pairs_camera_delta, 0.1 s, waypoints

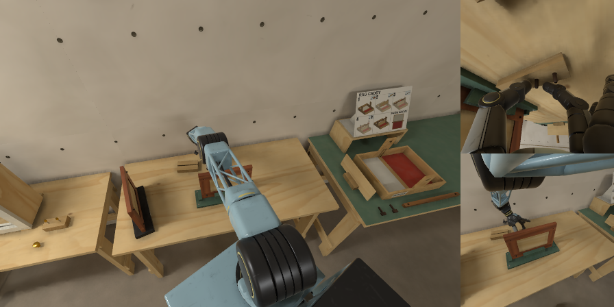R -92 88 1446, 43 73 54, 39 -69 61, 21, tips 0 -23 176, 30 125 157, 0 21 178, -30 123 159. Camera 1181, 0 -67 -74

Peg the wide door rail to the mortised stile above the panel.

position x=+0 y=+0 z=+0 rotation rx=+0.3 ry=+0.3 rz=+0.2 grip=-16 thumb thumb_x=+0 thumb_y=+8 thumb_z=+0 index index_x=+0 index_y=+0 index_z=-1 middle middle_x=+0 middle_y=-9 middle_z=+0 ring ring_x=+0 ring_y=+2 ring_z=-2
